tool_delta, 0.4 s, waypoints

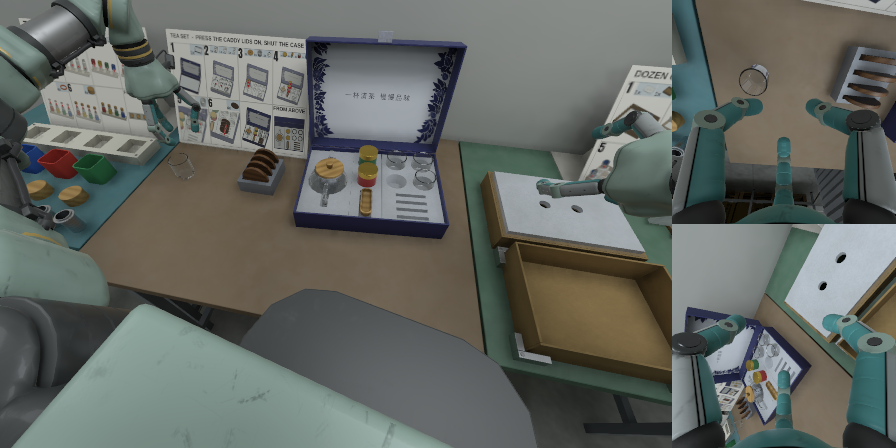R 376 267 302, 16 63 76, -16 78 -61, 95, tips 0 -56 147, 49 28 147, -48 28 147. L -373 360 550, 1 100 -1, 90 0 43, 56, tips 0 37 147, 31 -18 147, -31 -18 146. Base. Head 22 52. Camera 516, 0 79 61, 100 0 0

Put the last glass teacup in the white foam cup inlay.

R500500500500500500501t500500501i500500500m500500500 L544459540500501500499i500500500m500500500 B500500500 E501500
